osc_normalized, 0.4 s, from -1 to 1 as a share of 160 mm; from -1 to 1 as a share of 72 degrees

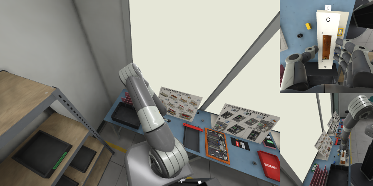R 364 -140 109, 0 0 -100, -80 60 0, 50, tips 0 -37 175, 30 36 178, 0 36 178, -30 36 178. Base. Camera 14 134 1061, 62 -19 -76, -29 -96 0

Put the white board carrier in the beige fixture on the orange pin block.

[0.002, 0.000, -0.200, 0.000, 0.000, 0.000, 0.54, 0.000, 0.000, 0.000, 0.000, 0.000, 0.000, 0.000, 0.000, 0.000, 0.000, 0.000, 0.000, 0.000, 0.000, 0.000]
